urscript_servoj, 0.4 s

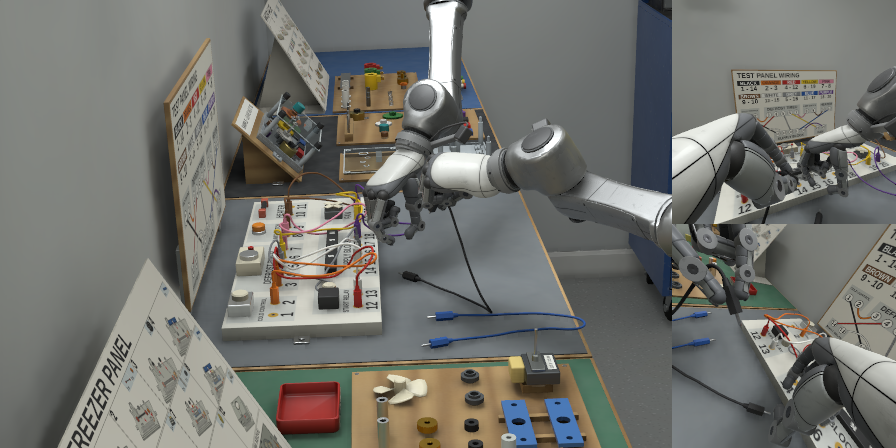R joints 93 33 -124 99 16 -22 115, 619 46 66, -8 13 -99, 81 59 1, 12, tips 16 31 122, 18 71 124, 7 47 80, -11 43 71. L joints 23 62 -53 128 -4 -34 102, 565 143 166, 26 -62 -74, -93 3 -35, 0, tips 17 -39 134, 18 -61 135, 7 -48 68, -11 -47 60. Torso joints 801. Base. Camera 664 1783 734, 3 -94 -34, -100 -2 -5
servoj([1.6156, 0.5688, -2.1691, 1.7275, 0.2782, -0.3759, 2.0122]) # right
rq_move(225) # right
set_thumb([0.016, 0.031, 0.122]) # right
set_index([0.018, 0.071, 0.124]) # right
set_middle([0.007, 0.047, 0.080]) # right
set_ring([-0.011, 0.043, 0.071]) # right
servoj([0.3962, 1.0745, -0.9239, 2.2315, -0.0745, -0.5949, 1.7850]) # left
rq_move(255) # left
set_thumb([0.017, -0.039, 0.134]) # left
set_index([0.018, -0.061, 0.135]) # left
set_middle([0.007, -0.048, 0.068]) # left
set_ring([-0.011, -0.047, 0.060]) # left
set_torso([0.801])
set_base([0.000, 0.000, 0.0000])

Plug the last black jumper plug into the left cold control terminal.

servoj([1.6500, 0.5085, -2.2427, 1.6606, 0.1995, -0.2894, 1.8812]) # right
set_thumb([0.016, 0.030, 0.122]) # right
set_index([0.018, 0.071, 0.123]) # right
servoj([0.3978, 1.0745, -0.9245, 2.2324, -0.0740, -0.5960, 1.7849]) # left
set_thumb([0.022, -0.074, 0.117]) # left
set_index([0.024, -0.026, 0.116]) # left
